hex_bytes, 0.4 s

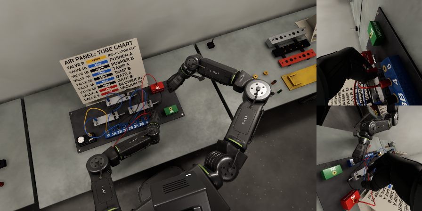R 70 969 452, -17 97 16, -70 0 -72, 15, tips 12 20 104, 13 59 106, 5 37 62, -8 34 55, -18 33 50. L -47 1138 361, -50 71 50, -71 0 -70, 4, tips 16 -27 105, 13 -50 106, 6 -38 52, -9 -36 47, -19 -35 42. Base. Camera 1220, -1 94 35, 100 1 0

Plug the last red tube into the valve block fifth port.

800800800800800800D19800800800800800800800800800800800800800800800800800800800800800FFF7F47F980480080080080080080D80080080080C80D801800800800
